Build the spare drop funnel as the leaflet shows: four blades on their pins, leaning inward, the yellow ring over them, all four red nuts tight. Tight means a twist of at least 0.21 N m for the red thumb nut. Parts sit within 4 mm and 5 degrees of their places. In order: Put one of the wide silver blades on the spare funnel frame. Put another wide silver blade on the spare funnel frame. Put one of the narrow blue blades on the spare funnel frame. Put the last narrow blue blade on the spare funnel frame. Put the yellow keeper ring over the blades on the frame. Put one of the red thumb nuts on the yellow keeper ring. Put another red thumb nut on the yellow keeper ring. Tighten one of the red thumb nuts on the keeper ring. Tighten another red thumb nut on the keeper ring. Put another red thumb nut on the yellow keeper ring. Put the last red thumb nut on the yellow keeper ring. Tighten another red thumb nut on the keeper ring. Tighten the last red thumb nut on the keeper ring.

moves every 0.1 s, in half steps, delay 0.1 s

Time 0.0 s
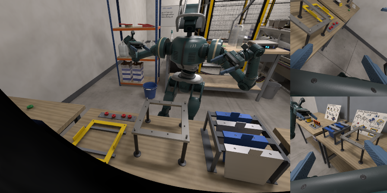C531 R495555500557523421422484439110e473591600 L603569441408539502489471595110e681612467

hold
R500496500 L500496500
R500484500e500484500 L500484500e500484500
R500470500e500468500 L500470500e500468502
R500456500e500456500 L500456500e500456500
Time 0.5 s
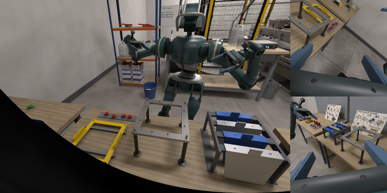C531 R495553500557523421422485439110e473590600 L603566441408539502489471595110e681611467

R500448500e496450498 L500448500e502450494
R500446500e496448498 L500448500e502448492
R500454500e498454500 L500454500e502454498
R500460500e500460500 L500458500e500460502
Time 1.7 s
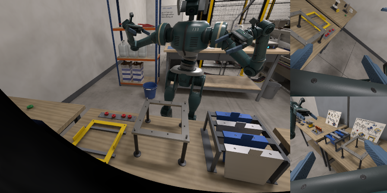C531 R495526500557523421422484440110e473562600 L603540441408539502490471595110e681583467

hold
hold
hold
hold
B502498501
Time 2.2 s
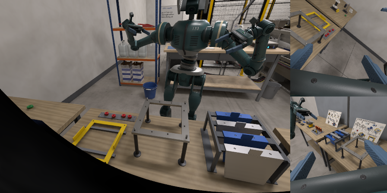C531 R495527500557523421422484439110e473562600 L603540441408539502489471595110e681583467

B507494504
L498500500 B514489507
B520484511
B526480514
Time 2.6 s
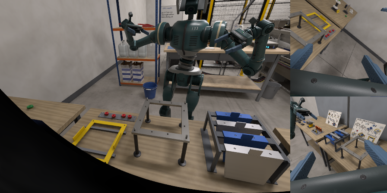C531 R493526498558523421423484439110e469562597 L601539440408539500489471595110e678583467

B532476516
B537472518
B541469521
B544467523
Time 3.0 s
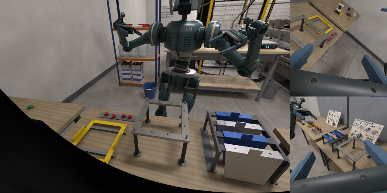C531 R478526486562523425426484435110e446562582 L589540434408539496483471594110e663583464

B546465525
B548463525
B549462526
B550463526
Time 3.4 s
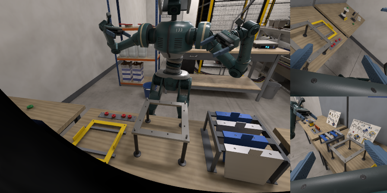C531 R462526470566523429430484430110e427562567 L577540426408539490478471593110e650583461

B549464526
B547464524
B544466523
B541468522
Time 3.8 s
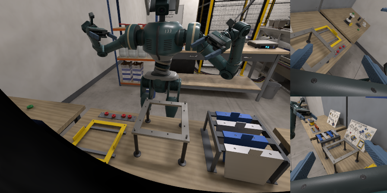C531 R444526451571523434436485425110e403562544 L562540415409539483471471591110e633583455

B538472520
B533475517
B527479514
B521483511
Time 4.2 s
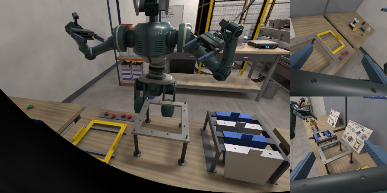C531 R431527434575523438440485421110e384562525 L551540405411539478465471589110e619583450

B516488508
B509493505
hold
hold
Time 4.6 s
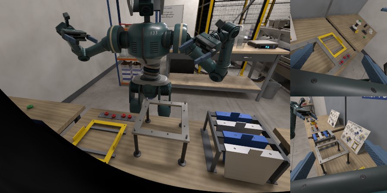C531 R426527427577523440442485420110e376562517 L546540401411539476463471588110e613583448

hold
hold
hold
hold
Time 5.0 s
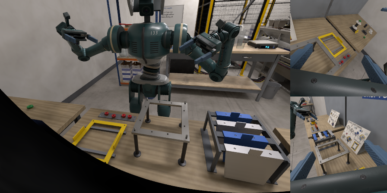C531 R426526427577523440442484420110e377562517 L546540401411539476463471588110e613583448

hold
L518516488498506492460
L538532476496514484460
L558548467494520476460
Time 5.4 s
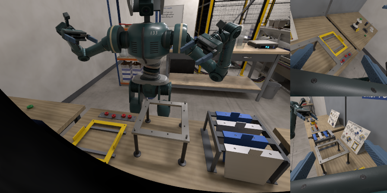C531 R426526427577522440442484420110e376562517 L550543399412543479466475590099e614582448

L566554463494522472460
L570558459494524470460e542448508
L572558459492524468460e556424517
L574560459492524468460e548422509
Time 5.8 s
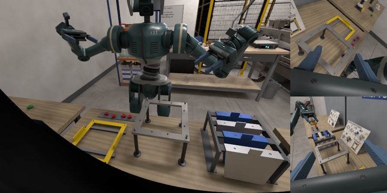C531 R426527427577522440442484420110e376562517 L562553391419558489476484596068e619577448

L574558459492524468461e540422502
L574558457492524468500e532424496
L575558455492524468500
L573556455492524470500
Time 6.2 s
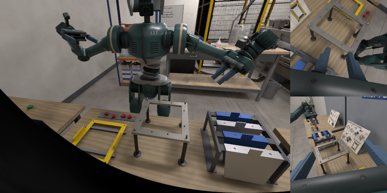C531 R426526427577522440442484420110e376562517 L577565382433574499491493599032e628560449

L575556455492524470500
L574554457492524470500
L574552459490524470500
L562548463490524470500
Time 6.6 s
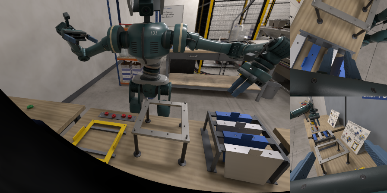C531 R426526427577523440442484420110e376562517 L593576373450587505507499600024e629547443

L552548467492524470500
L544558470494518476500e484514472
L538572472496512484500e488512484
L526574482
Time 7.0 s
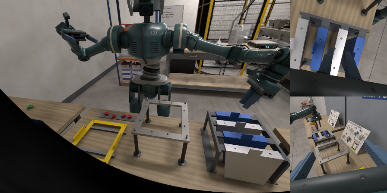C531 R426526427577523440442484420110e376562517 L604588366468594506522501598024e625551436

L512566490
L504542496
L500516498
hold
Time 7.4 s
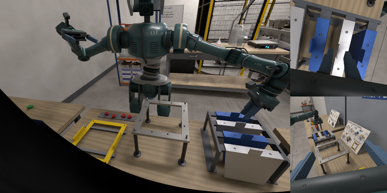C531 R426526427577523440442484420110e377562517 L607599364469595506523502597024e624554435

hold
L500522502
L500542504
L500552504
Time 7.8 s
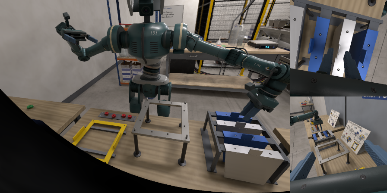C531 R426526427577523440442484420110e377562517 L606602364469595505523502597024e624555436

L500546502
L500544500
L500538500
L500522500
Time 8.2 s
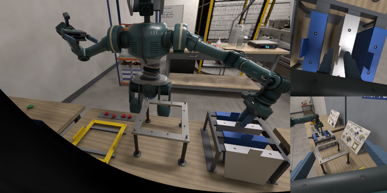C531 R426526427577523440442484420110e377562517 L606613364469595506523502597024e623558436

hold
L500500500
L500500500500500500476
hold
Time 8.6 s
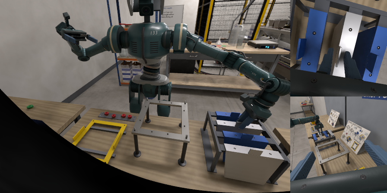C531 R426526427577523440442484420110e377562517 L606614364469595505523502597024e623559436

hold
hold
hold
hold
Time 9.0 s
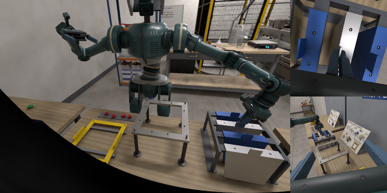C531 R426526427577523440442484420110e377562517 L606614364469595506523502597004e623559436

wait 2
L500490498
L500478498
L500454500
L500434500
L500412500
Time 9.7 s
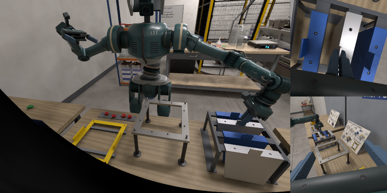C531 R426526427577523440442484420110e376562517 L606608364469595506523502597004e624556436

L500396500
L502388500
L500388502
L494388502e500462486
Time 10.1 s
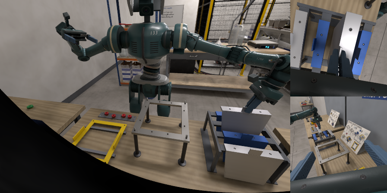C531 R426526427577523440442484420110e376562517 L607589364469595506523502597004e625551435

L486394502500498500500e500456484
L470414506500492500500e502464494
L454440509500484500500
L446468511500474502500
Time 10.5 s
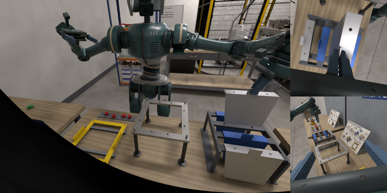C531 R426526427577523440442484420110e376562517 L603568365469595505521502598004e625543432

L440484511500466502500
L432494513500462502500
L422498515500462500500
L416498515500462500500
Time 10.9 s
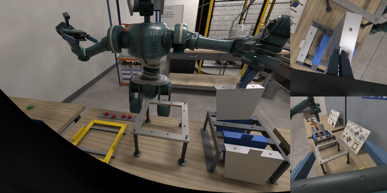C531 R426526427577523440442484420110e376562517 L589564368469595497495501600004e627541436

L414498515500462502500
L416498515500462502500
L418498517500462502500
L416498515500460502500
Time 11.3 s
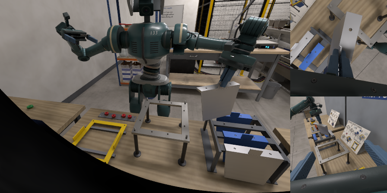C531 R426526427577523440442484420110e376562517 L574564372470595490471501596004e626542435

L416498517500460500500
L416498517500462500500
L416498517500462502500
L416498515500462502500
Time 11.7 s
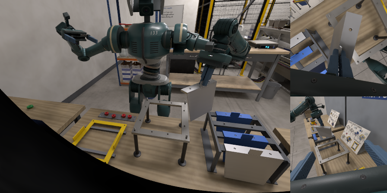C531 R426526427577523440442484420110e376562517 L556564375474595483445501584004e621546428

L418498515500460502500
L418498517500460502500e449500443
L418498519502462502500e451480445
L418498519500462502500e441470443
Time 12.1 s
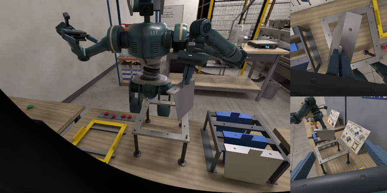C531 R426527427577523440442484420110e376562517 L539564379479595476424500565004e611550416

L420498517500462500500e439468445
L428502515500462500500e437460451
L436506513500462502500e446458461
L444518513500466502500e452462469
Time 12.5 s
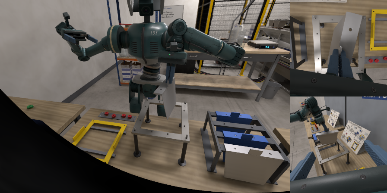C531 R426526427577523440442484420110e377562517 L521565383488595472408500538004e595541403

L450532511502474502500e454474475
L462564510502484500500e472504486
L474588506e486534496
L488604504e498548504
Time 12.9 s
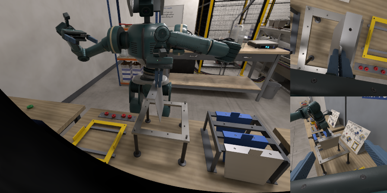C531 R426526427577522440442485420110e376562517 L512572385492595471403499523004e589538400

L496606502e504548508
L500590502
L500566502
L502536502
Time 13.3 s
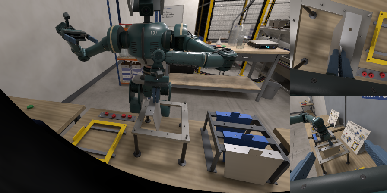C531 R426526427577523440442484420110e376562517 L510595385492595471403499522004e589549401

hold
L500500500
hold
L496500502
L478504506
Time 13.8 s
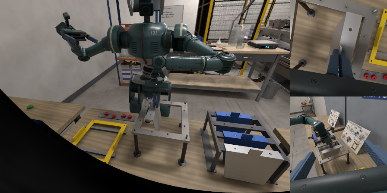C531 R426526427577523440442484420110e376562517 L510598385492595471403499522004e589550402

L458510512
L448512513
L448514513498502502500
L462512510
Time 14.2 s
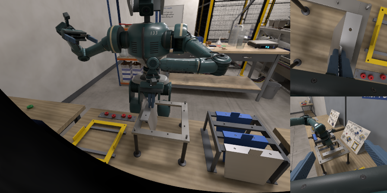C531 R426526427577523440442484420110e376562517 L503600387493596471403499522004e582552399

L478512506
L490514502
L496516502
L500516500
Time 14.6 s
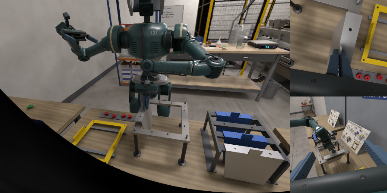C531 R426526427577523440442484420110e376562517 L497604388491595471403498523004e577555398

L500514500
L500514500
L500512500
hold
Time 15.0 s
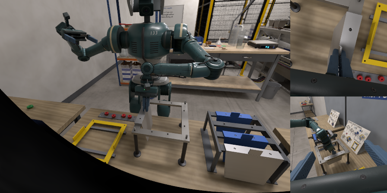C531 R426526427577523440442484420110e376562517 L497607388491595471403498523004e577556399

hold
L500500502
hold
L500502500500500500520
L500502500
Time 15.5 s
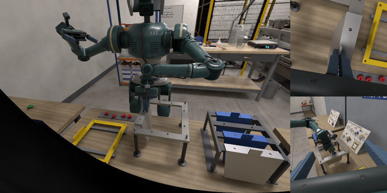C531 R426526427577523440442484420110e376562517 L497608388491595471403498523004e577557399

hold
hold
hold
hold
L500470500500498500500
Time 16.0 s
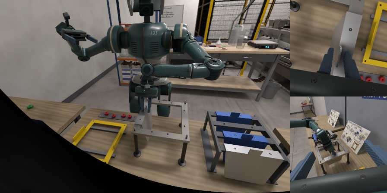C531 R426526427577523440442484420110e376562517 L497608388491595471403498523024e577557399

L504440498500494500500
L520428486498484498500
L542440474498474498500
L560462465498466498500
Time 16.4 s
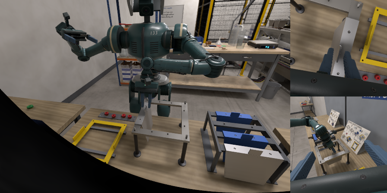C531 R426526427577522440442484420110e376562517 L499599387493595470402499518024e577553398

L572486459498462498500e550484513
L585498451498462498500e556486519
L593500443498462500500
L599500441500460500500
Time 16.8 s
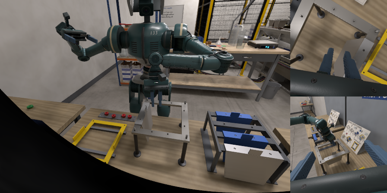C531 R426526427577522440442484420110e376562517 L513594379502595468400500492024e587549400

L599502441500462498500
L599502443498462498500
L599500441496462498500
L601500443498462498500
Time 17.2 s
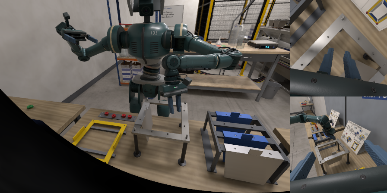C531 R426526427577522440442484420110e376562517 L533594366511595470406500465024e599548406

L601500443498462498500
L599500443498462498500
L597500443498462498500e518488512
L599500443498462498500
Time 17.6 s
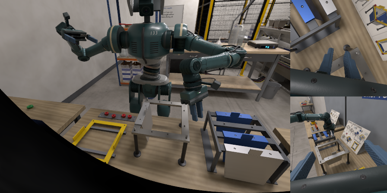C531 R426526427577523440442484420110e376562517 L554594354520594473420500441024e605546411

L599500443498462498500
L599500443496462498500
L597500445496462498500
L589500449498462498500
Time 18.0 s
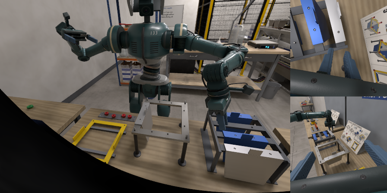C531 R426526427577523440442484420110e376562517 L577594340528594480442500418024e607545411

L579502455498462498500
L568506461498466498500
L560514465498470498500
L544530472498474500500
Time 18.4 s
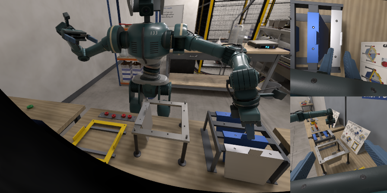C531 R426526427577523440442484420110e376562517 L592595332533594487463500407024e603545408

L528542482498480498500
L514532490498490498500
hold
hold
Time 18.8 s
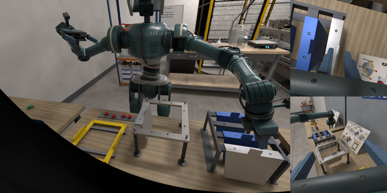C531 R426526427577523440442484420110e376562517 L599602328535593491477499403024e598547405

hold
L498518500
L498538500
L500546502
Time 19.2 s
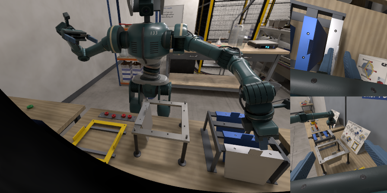C531 R426526427577523440442484420110e376562517 L599603327535593491477499403024e598547405

L500542500
L500536500
L500532500
L500520500
